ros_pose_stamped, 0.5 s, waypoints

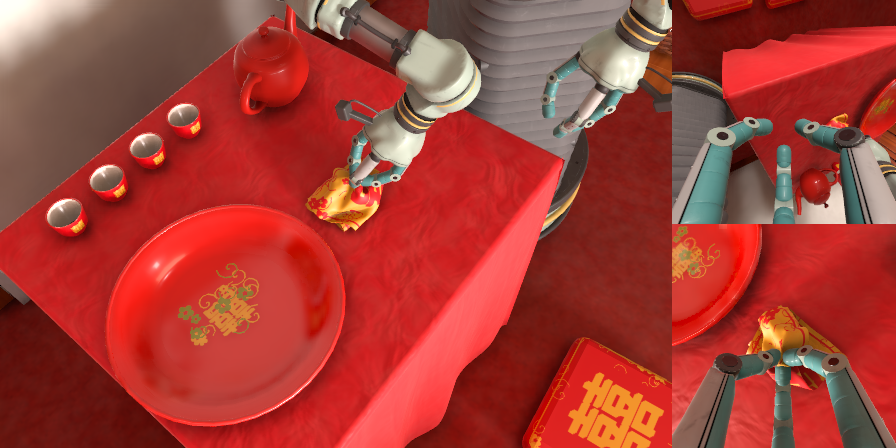R 496 -400 62, -2 -53 -85, -77 55 -32, 2, tips 0 -11 143, 8 2 141, -7 3 141. L 500 -90 143, 7 -42 -90, 88 -40 25, 30, tips 0 23 147, 20 -12 146, -20 -12 147. Camera 1092 -439 831, -55 -1 -83, 10 99 -7
right_pose: {position: {x: 0.4965, y: -0.4001, z: 0.0623}, orientation: {x: 0.405, y: -0.872, z: 0.244, w: 0.125}}
right_gripper: {position: 0.0020}
right_thumb: {thumb_x: 0.0000, thumb_y: -0.0112, thumb_z: 0.1434}
right_index: {index_x: 0.0084, index_y: 0.0024, index_z: 0.1414}
right_middle: {middle_x: -0.0066, middle_y: 0.0025, middle_z: 0.1408}
left_pose: {position: {x: 0.4995, y: -0.0898, z: 0.1432}, orientation: {x: 0.831, y: 0.510, z: -0.085, w: 0.203}}
left_gripper: {position: 0.0300}
left_thumb: {thumb_x: 0.0000, thumb_y: 0.0227, thumb_z: 0.1465}
left_index: {index_x: 0.0200, index_y: -0.0119, index_z: 0.1464}
left_middle: {middle_x: -0.0199, middle_y: -0.0116, middle_z: 0.1466}

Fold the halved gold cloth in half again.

right_pose: {position: {x: 0.4749, y: -0.3903, z: 0.0491}, orientation: {x: 0.368, y: -0.898, z: 0.179, w: 0.161}}
right_gripper: {position: 0.0188}
right_thumb: {thumb_x: 0.0000, thumb_y: 0.0108, thumb_z: 0.1284}
right_index: {index_x: -0.0183, index_y: -0.0103, index_z: 0.1204}
right_middle: {middle_x: 0.0178, middle_y: -0.0098, middle_z: 0.1211}
left_gripper: {position: 0.0303}
left_thumb: {thumb_x: 0.0000, thumb_y: 0.0229, thumb_z: 0.1464}
left_index: {index_x: 0.0198, index_y: -0.0118, index_z: 0.1464}
left_middle: {middle_x: -0.0198, middle_y: -0.0116, middle_z: 0.1466}
